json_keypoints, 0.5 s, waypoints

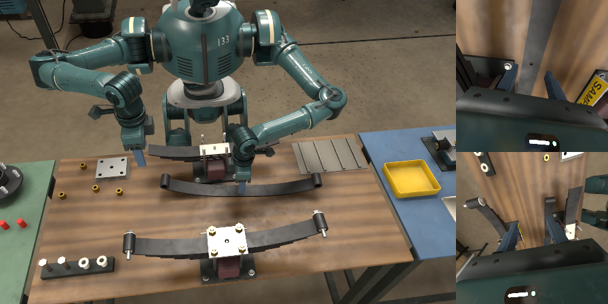R 479 -192 313, 0 0 -100, -100 0 0, 57. L 428 85 58, 0 0 -100, 99 -11 0, 55. Base. Camera 1069 -47 1004, -63 9 -77, 12 99 1
{"right": {"points": [479.1, -191.9, 433.2, 517.8, -191.5, 313.3, 440.9, -191.5, 313.2]}, "left": {"points": [427.8, 85.8, 178.3, 465.0, 81.2, 58.3, 391.0, 89.5, 58.2]}, "base": [0.0, 0.0, 0.000]}

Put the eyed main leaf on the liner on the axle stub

{"right": {"points": [479.1, -192.0, 433.1, 518.0, -191.5, 313.2, 441.0, -191.5, 313.0]}, "left": {"points": [427.4, 84.4, 130.0, 464.9, 79.9, 10.2, 390.8, 87.9, 9.8]}, "base": [-0.1, -0.1, 0.000]}
